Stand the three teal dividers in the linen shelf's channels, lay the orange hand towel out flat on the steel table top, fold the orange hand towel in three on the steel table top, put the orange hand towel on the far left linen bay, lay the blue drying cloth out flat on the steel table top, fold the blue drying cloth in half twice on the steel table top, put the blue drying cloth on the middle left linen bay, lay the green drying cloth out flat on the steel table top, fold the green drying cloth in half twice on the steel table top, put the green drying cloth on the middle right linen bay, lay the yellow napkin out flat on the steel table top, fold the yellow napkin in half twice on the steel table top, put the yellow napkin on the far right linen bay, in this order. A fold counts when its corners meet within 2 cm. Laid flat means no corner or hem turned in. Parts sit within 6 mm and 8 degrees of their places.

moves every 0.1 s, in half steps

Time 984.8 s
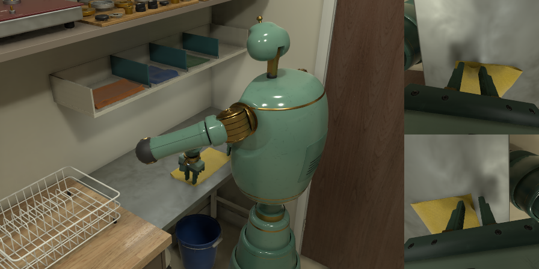C529 R534762675489599508578514439028e591687717 L485761621495599514422488561030e450682557

R518502489493500489504 L518506489487500497500
R518502489494500491500 L519504487489500499500
R519502487 L521504484492500500500
R517500485498500499500 L522502482494500501500
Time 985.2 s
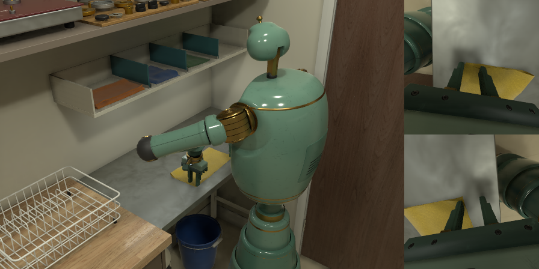C529 R538763672495600504579506439032e592687717 L489762619497600505422494562030e451682561

R515498488 L524502479496500501500
R512496491 L524500479
R508492492500500500503 L522496482
R503480495 L518486483
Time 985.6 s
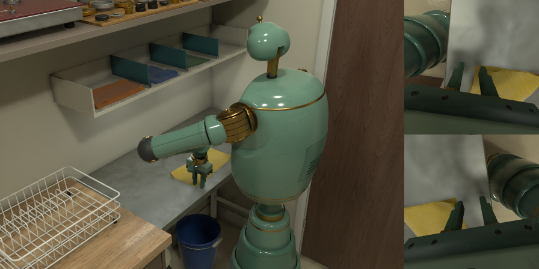C529 R540762670495600503579506438034e593687717 L494762615496600504422495562030e451683561

R500470498500500500496 L513474486
R495466497 L509462496
R493466498 L504460501
R496478499 L501474504
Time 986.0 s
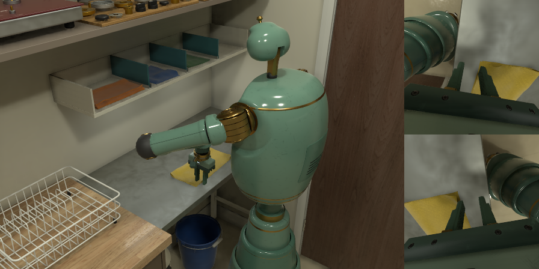C529 R539755670495600503579506438030e592684718 L496755613496600504422495562030e450679561

L500492502
hold
hold
hold
hold
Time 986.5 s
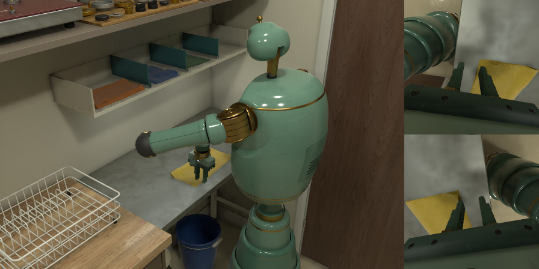C529 R539754670495600503579506438030e591684719 L496754614496600504422495562030e450678561

R497496503500494500505 L503496503500494500504
R494492508500486500506 L506492509500486500505
R491488515500480498500 L512490515500480500500
R488486518500474498505 L516488521502474500505
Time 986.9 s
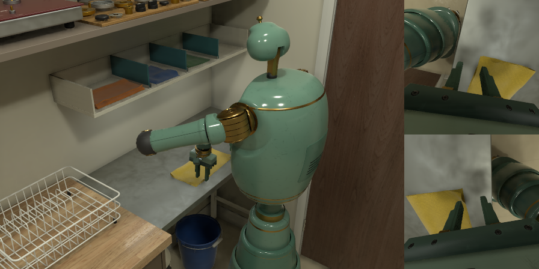C529 R538752672496600503585505448041e591682719 L498752616496600503415495552040e450678564

R483486521498470500500 L519486526502470501500
R479486524498466500504 L522486528502466501504
R478484526498466499500 L524488531504466499500
R478486526498466499505 L527488532504466499505
